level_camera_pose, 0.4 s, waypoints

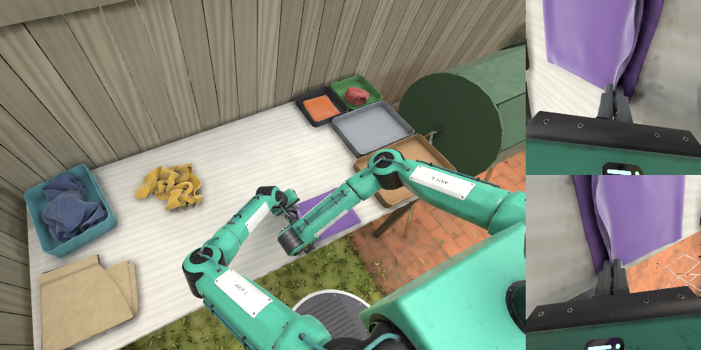R 212 1040 364, 50 81 32, 73 -59 36, 3. L 152 1041 501, 55 81 19, -73 58 -36, 3. Base. Camera 1067, 2 85 53, 100 -2 0
R553760341550581532573441536003 L538760375555581519427558464003 B500500500

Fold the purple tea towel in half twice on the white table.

R554759341550581532573441536020 L539759376556581519427558464020
